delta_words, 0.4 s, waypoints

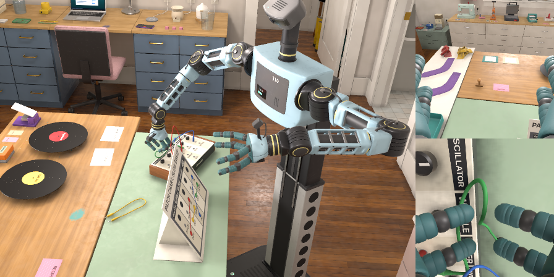R -207 1299 1889, 0 100 -1, -88 1 47, 16, tips 19 -16 109, 19 16 109, -19 16 109, -19 -16 109. L 53 743 1079, -99 15 -6, -6 0 100, 112, tips 19 66 131, 19 -66 131, -19 -66 131, -19 66 131. Base. Camera 1374, 1 54 84, 100 -2 0

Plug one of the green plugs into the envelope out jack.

R left 1 down 10 away 1 ccw 1 open 1t500500500i500500500m500500500r500499500 L left 1 down 1 tipaway 0 B500500500
